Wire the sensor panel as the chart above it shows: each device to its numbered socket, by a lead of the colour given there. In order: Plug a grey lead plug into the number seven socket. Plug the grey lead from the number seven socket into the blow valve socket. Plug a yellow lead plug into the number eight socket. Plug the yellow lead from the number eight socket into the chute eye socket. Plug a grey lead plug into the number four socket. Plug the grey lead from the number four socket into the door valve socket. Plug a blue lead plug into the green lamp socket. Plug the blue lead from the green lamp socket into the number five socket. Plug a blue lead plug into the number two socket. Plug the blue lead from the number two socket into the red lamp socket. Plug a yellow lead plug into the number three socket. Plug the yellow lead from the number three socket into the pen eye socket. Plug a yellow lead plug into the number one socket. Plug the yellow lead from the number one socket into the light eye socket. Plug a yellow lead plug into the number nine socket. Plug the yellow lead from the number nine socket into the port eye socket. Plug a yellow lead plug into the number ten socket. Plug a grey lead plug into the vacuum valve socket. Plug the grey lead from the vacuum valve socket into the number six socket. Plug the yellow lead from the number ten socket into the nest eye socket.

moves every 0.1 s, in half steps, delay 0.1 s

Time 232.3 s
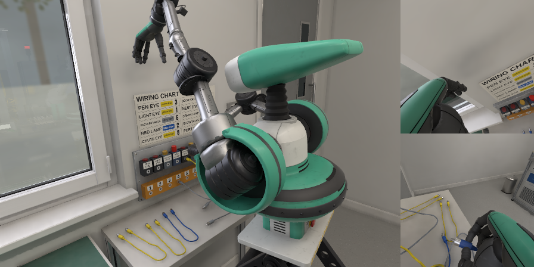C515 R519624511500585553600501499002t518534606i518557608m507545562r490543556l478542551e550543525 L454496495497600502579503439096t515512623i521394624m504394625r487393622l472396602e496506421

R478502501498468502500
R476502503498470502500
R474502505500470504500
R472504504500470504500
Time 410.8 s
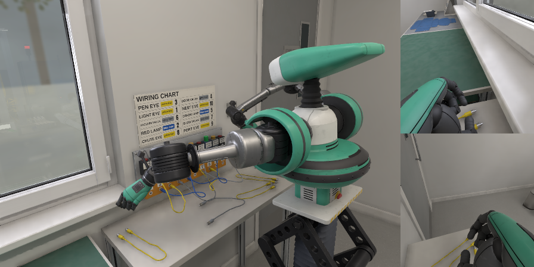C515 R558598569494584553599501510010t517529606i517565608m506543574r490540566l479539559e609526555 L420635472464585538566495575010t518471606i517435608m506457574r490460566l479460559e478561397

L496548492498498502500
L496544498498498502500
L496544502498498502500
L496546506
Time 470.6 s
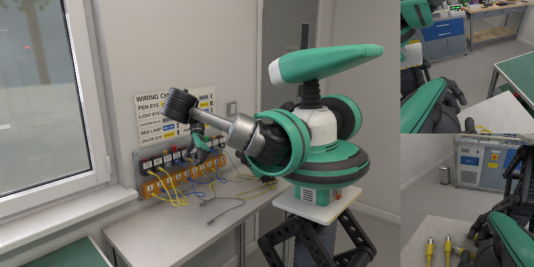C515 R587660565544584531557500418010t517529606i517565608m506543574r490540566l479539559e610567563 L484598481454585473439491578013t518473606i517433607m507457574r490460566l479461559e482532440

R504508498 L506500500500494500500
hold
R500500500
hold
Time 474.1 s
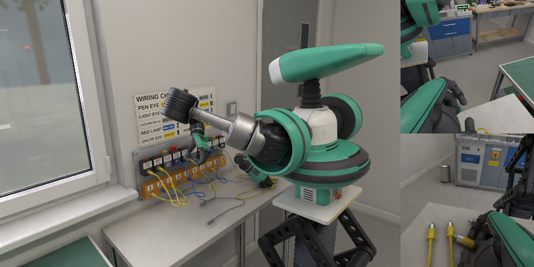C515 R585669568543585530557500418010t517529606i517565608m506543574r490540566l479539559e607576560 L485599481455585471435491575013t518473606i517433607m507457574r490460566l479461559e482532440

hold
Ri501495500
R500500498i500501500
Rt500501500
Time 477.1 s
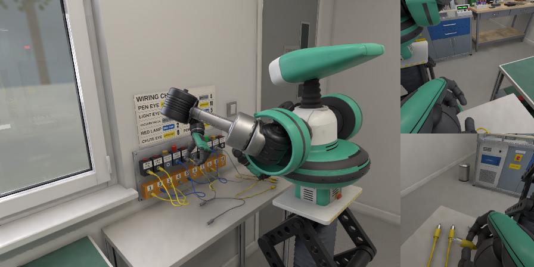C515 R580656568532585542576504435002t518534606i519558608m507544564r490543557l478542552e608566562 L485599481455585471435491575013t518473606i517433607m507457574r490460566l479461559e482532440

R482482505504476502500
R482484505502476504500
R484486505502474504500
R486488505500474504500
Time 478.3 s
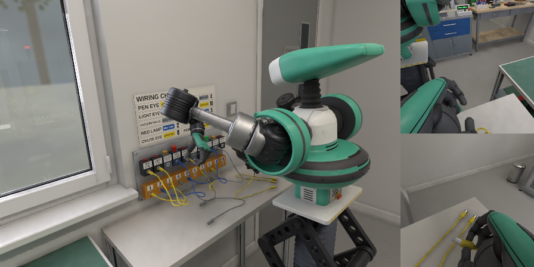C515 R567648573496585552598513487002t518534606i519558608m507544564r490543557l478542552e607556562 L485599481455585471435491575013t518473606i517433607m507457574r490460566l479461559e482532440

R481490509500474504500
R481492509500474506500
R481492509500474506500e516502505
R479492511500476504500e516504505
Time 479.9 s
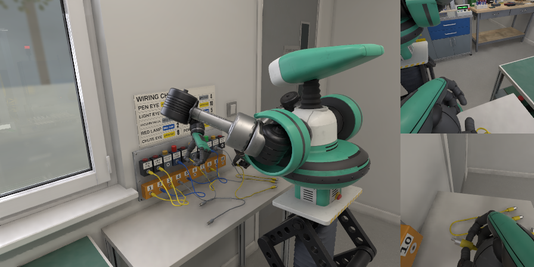C515 R544645581456584531583524550003t518533606i519558608m507544564r489542557l478542552e613554564 L485599481455585471435491575013t518473606i517433607m507457574r490460566l479461559e482532440

R464498500498482502500
R466500500498484502500
R466500498496486502500
R465502490t499504498
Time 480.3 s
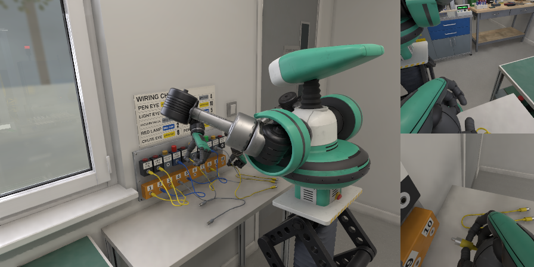C515 R536645580452584524575527560003t518533606i519558608m507544564r489542557l478542552e610555563 L485599481455585471435491575013t518473606i517433607m507457574r490460566l479461559e482532440

R465502482496498498500
R465504480496500498500
R467504484496500498500
R474506491496500496500
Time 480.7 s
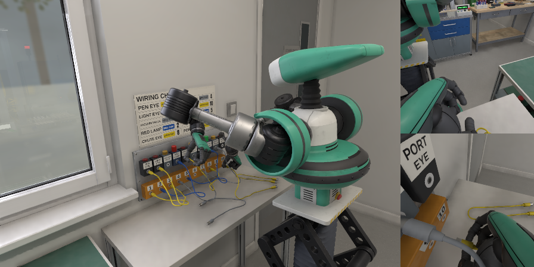C515 R528646577452585520574528561002t517534606i519558608m507544564r489542557l478542552e604556561 L485599481455585471435491575013t518473606i517433607m507457574r490460566l479461559e482532440

R482506497496500498500
R486506505
R489506509
R491504510
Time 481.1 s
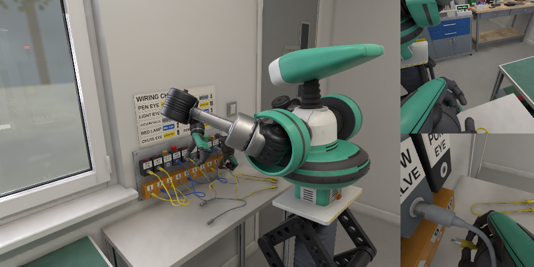C515 R524647577453586518575528560002t517534606i519558608m507544564r489542557l478542552e600558559 L485599481455585471435491575013t518473606i517433607m507457574r490460566l479461559e482532440

R494502508
hold
R500500500500500498500
R500498500
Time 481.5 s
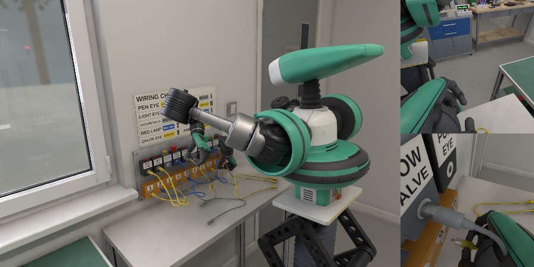C515 R523648578453586518575528560002t517534606i519558608m507544564r489542557l478542552e599559559 L485599481455585471435491575013t518473606i517433607m507457574r490460566l479461559e482532440

hold
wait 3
R498500502498502500500
R496500502
R496498502498502498500
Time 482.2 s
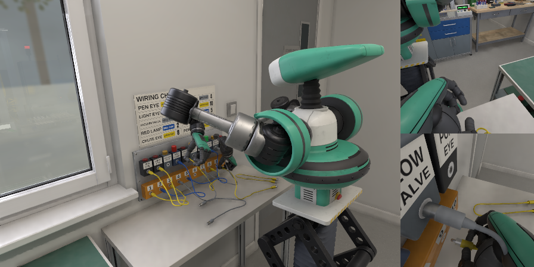C515 R523648578454587518575528560002t517534606i519558608m507544564r489542557l478542552e599559559 L485598481455585471435491575013t518473606i517433607m507457574r490460566l479461559e482532440

R498498504t501505498i501494498
R498500504498502498500t501506497i501494497m500501499
R496500504496502498500t501507497i501493496
R496500504t501508496i501492495r500501499l500500499
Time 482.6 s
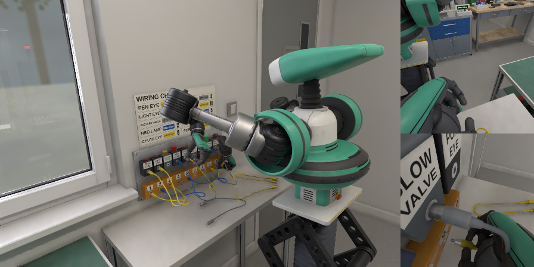C515 R522648579455587518576527559002t517534606i519558608m507545564r489542557l478542552e598560558 L485599481455585471435491575013t518473606i517433607m507457574r490460566l479461559e482532440

R496500504498500498500t501509496i501491495
R496500506498502498500t501510495i502490495
R496498506498502498500
R496498504m500500499
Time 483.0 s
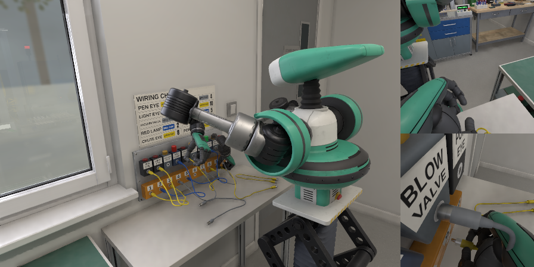C515 R521648580456588517577527558002t517534606i519557608m507545563r490543556l478542551e597560558 L485598481455585471435491575013t518473606i517433607m507457574r490460566l479461559e482532440

R496500504
R496500506
hold
R496498504
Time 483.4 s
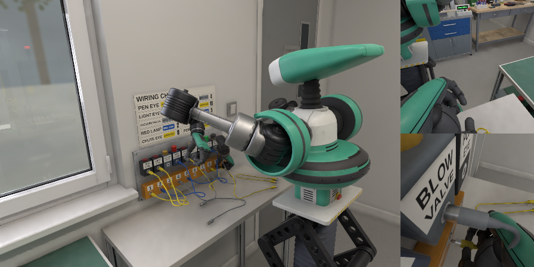C515 R520648581456588518577527557002t517534606i520557608m507545562r490543556l478542551e596561557 L485599481455585471435491575013t518473606i517433607m507457574r490460566l479461559e482532440

R500500500
hold
R500498500
hold
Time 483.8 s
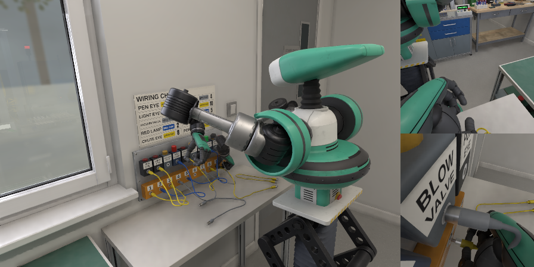C515 R520648581456588518577527557002t517534606i520557608m507545562r490543556l478542551e596561557 L485598481455585471435491575013t518473606i517433607m507457574r490460566l479461559e482532440

hold
hold
hold
hold
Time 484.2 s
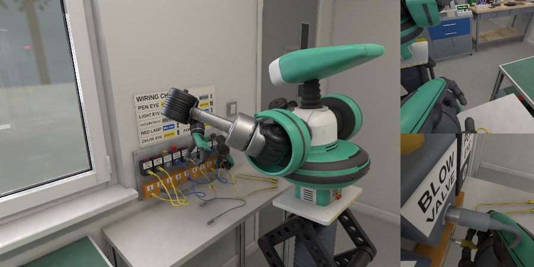C515 R520648581456588517577527557002t517534606i520557608m507545562r490543556l478542551e596561557 L485598481455585471435491575013t518473606i517433607m507457574r490460566l479461559e482532440

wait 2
R498498502
R496498504
R496498504
R496498504
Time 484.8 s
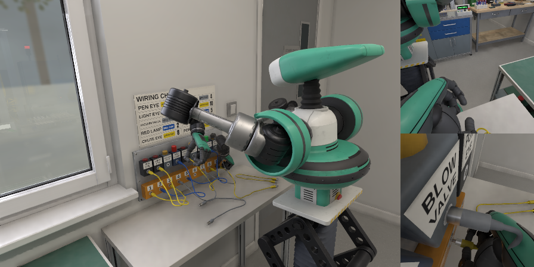C515 R520648581456588517577527557002t517534606i520557608m507545562r490543556l478542551e596561557 L486598481455585471435491575013t518473606i517433607m507457574r490460566l479461559e482532440

R494496504
hold
R496498504
hold
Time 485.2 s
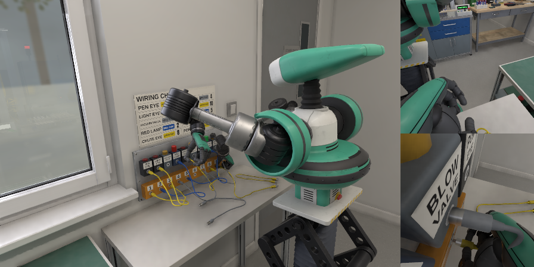C515 R520648581456588517577527557002t517534606i520557608m507545562r490543556l478542551e595561557 L486598481455585471435491575013t518473606i517433607m507457574r490460566l479461559e482532440

hold
Rt502511495i501488494m500500501
Rt503518490i502482489r500500501l501500501
R494498504t504522487i503479485
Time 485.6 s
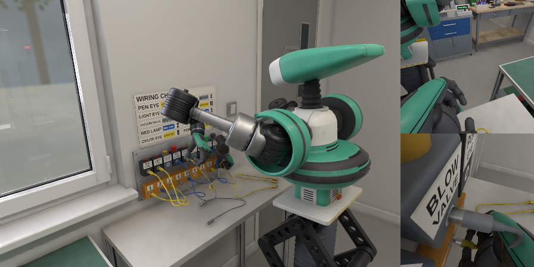C515 R520648581456588517577527557002t517535606i521557608m507545563r490543556l478542551e595561557 L486598481455585471435491575013t518473606i517433607m507457574r490460566l479461559e482532440

hold
R494498506t504522486i504479485r500500499
Rl500500499
R494498508m500500499
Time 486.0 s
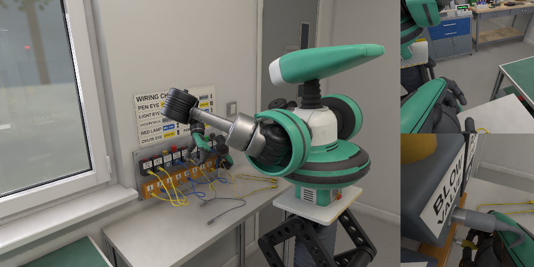C515 R519648581456588517577527557001t516535605i519557608m507545563r490543556l478542551e595561557 L486598481455585471435491575013t518473606i517433607m507457574r490460566l479461559e482532440

hold
R492498508
R491498510
R491498510
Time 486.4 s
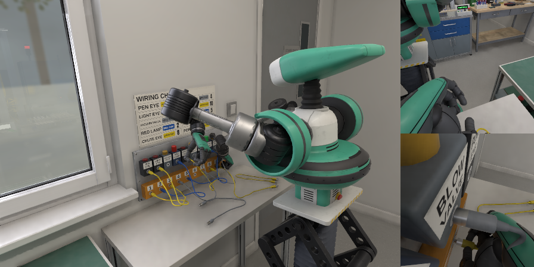C515 R519648582456588517577527557001t516535605i518557608m507545562r490543556l478542551e595561557 L486598481455585471435491575013t518473606i517433607m507457574r490460566l479461559e482532440

R491498510
R489498509
R489498511
hold
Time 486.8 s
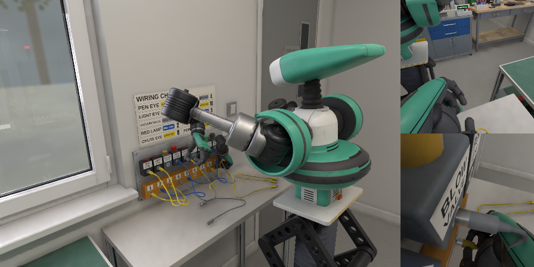C515 R519648582456588518577527557001t516535605i518557608m507545562r490543556l478542551e595562556 L486598481455585471435491575013t518473606i517433607m507457574r490460566l479461559e482532440

R491498510
R491498510
hold
hold
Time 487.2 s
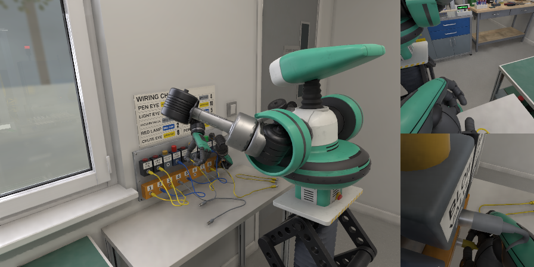C515 R518648583456588518577527557001t516536605i518557608m507545562r490543556l478542551e594562556 L486598481455585471435491575013t518473606i517433607m507457574r490460566l479461559e482532440

hold
hold
R494498508
hold
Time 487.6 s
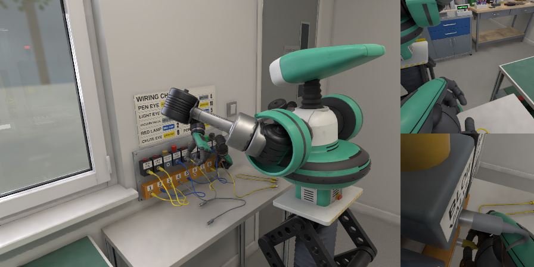C515 R518648583456588518577527557001t516536605i518557608m507545562r490543556l478542551e594562556 L486598481455585471435491575013t518473606i517433607m507457574r490460566l479461559e482532440

R494496506
R496496504
hold
R498498502
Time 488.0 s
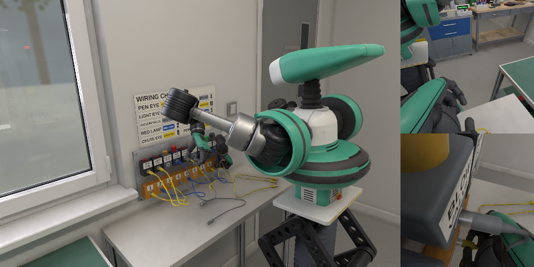C515 R518647583456588518577527557001t516535606i518557608m507545562r490543556l478542551e594561556 L486598481455585471435491575013t518473606i517433607m507457574r490460566l479461559e482532440

hold
R500498500
hold
R502498500
R502498498
hold
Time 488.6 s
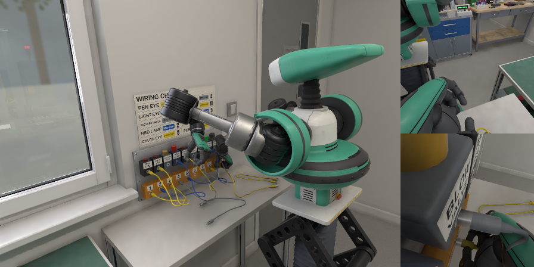C515 R519647582456588518577527557001t517535606i519557608m507545562r490543556l478542551e595561557 L485599481455585471435491575013t518473606i517433607m507457574r490460566l479461559e482532440

R504498496
hold
hold
R504498496
